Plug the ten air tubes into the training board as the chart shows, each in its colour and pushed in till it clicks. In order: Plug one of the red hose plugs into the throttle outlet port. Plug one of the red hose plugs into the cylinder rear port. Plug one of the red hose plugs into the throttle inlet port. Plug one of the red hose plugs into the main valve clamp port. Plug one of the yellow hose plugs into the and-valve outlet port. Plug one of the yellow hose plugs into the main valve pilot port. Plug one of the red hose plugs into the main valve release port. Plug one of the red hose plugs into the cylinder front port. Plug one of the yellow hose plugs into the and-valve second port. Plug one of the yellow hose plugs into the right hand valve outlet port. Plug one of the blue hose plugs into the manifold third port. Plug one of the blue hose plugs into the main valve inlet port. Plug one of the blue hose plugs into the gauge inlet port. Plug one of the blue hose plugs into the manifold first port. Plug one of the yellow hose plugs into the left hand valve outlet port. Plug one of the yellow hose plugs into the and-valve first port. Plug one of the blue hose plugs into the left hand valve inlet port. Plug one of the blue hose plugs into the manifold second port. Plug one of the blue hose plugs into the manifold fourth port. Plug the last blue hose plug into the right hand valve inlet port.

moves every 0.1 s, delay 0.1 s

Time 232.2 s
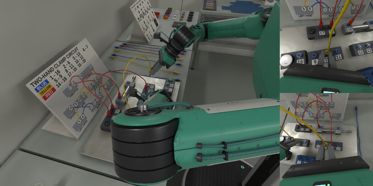C540 R516624437441581502503500600012e593606512 L494653388452580535559501580012e505559293

hold
hold
hold
L500505501499501498500
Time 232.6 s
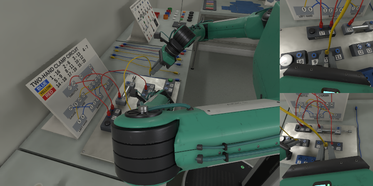C540 R516624436441581502503500600012e593606512 L494653388451580535559501581012e505559293

L500501501
L500498501
L500495502
L500494502
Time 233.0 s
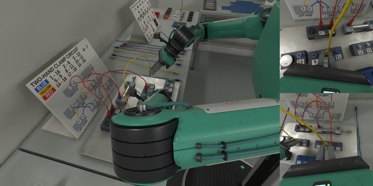C540 R516624437442581502503500600012e593606513 L494653388453581535560500580012e505558293

hold
hold
hold
L500495502501500501514
L500496501
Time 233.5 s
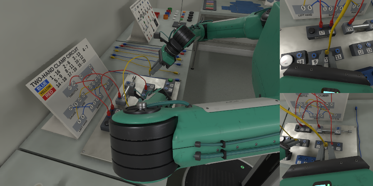C540 R516624437441581502503500600012e593606513 L494653389453582534560501580013e505558293

hold
L502499499
L507494495
R500500499 L513488490
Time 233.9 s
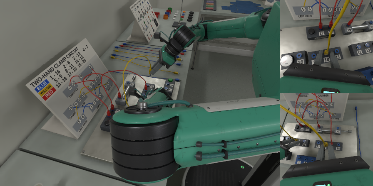C540 R516624437441581502503500600012e593606513 L495652388453581535560500580026e506557292

R497502494 L519478482499499498500e505482485
R492507488 L522471477498498496500e508475481
R487513481500500501500 L520464475496496494500e511480473
R483519476 L517463475495495492500
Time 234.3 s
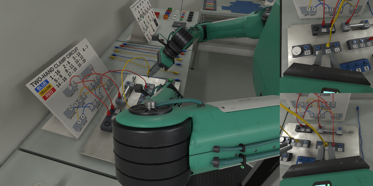C540 R513627432441581502503500600012e589608509 L503641380456584531557500582026e509550283

R482522477 L513461475495495492500
R484526480e488512481 L510460475495495492500
R489531485e496513486 L508460476495495492500
R494533490e501514490 L505460477495496492500
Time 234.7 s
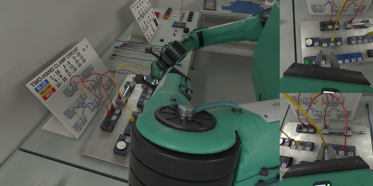C540 R505638424441581502503500600012e584614501 L507624370464590523551499586026e516538272

R498529496e505513494 L503467481496497494500
R500521499e505509497 L502475486497497496500
R500510500 L501486493
L500494498
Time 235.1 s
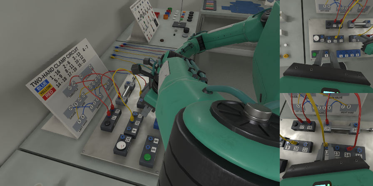C540 R505648423441581502503500600012e586618500 L508614363469593518548499588026e522532266

L501499500500500499500
hold
hold
L501499500
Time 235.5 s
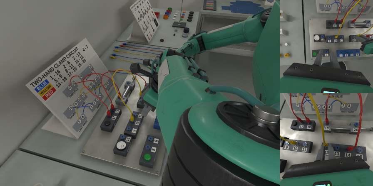C540 R505648423441581502503500600012e586618500 L508614363470594518548499588026e522532266

hold
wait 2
R501500500
R502501500
R502502500
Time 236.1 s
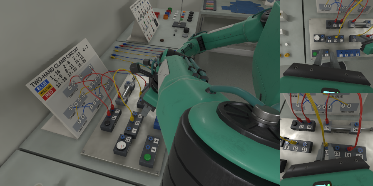C540 R505648423441581502503500600012e586618500 L508614363470594518548499588026e522532266

R502502500
R501503500
R501504500
R501504500
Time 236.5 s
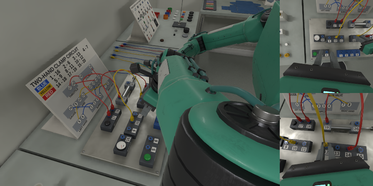C540 R505650423441581502503500600012e587619499 L508614363470594518548499588026e522532266

R501504500
R501505500
R500506501
R500507501
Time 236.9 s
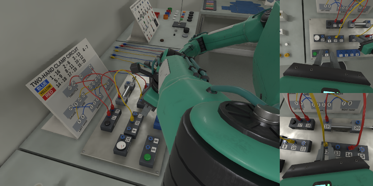C540 R505651423441581502503500600012e587619499 L508614363470594518548499588026e522532266

R500507501
R500508501
R500510501
R500511501
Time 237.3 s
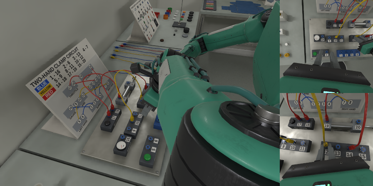C540 R505653423440580502503500600012e588620499 L508614363470594518548499588026e522532266

R500509501
R500510501
hold
hold
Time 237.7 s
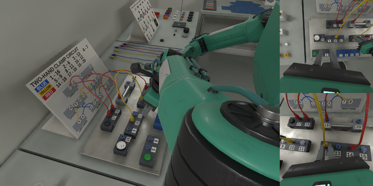C540 R505653423440580502503500600012e588621499 L508614363470594518548499588026e522532266

R500507501
R500503501
R500500501
R500497500
hold
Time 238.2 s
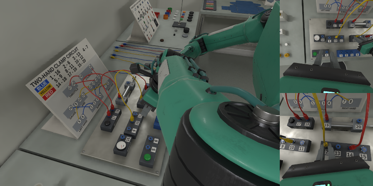C540 R505653423441581501503500600012e588620499 L507614363470594518548499588026e522532266

hold
hold
hold
R500497500500500501514
R500498500 L503498500499500499500
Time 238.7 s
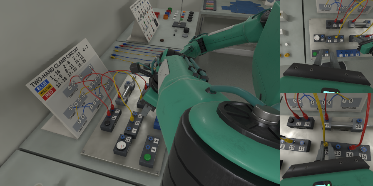C540 R505653423442581502503500600012e588620499 L508614363470594518548499588026e522532266

R501499500 L505496501499499498500
L506493502498498497500
R503500500 L508490502497498495500
R508496500 L509489502497498495500
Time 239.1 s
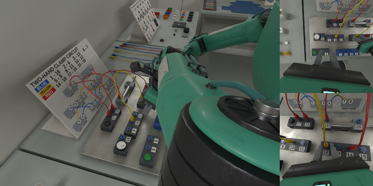C540 R505653423441581502503500600026e588620499 L509612364473595515546499589026e521530268

R516490500e502496505 L509489502497498495500
R522479502e504491510 L509490502497498495500
R524471505500499500500 L509490503497498494500
R520464509500498500500 L509490502497498494500
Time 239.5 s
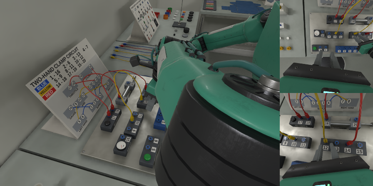C540 R512647423441581501503500600026e590617503 L513608364480597510544500590026e521527270

R516462512500498500500 L509490502498498494500
R513461514500498500500 L508490501498498495500
R513463515501497500500 L508490502497498495500
R512462517e505476517 L509489502497498495500
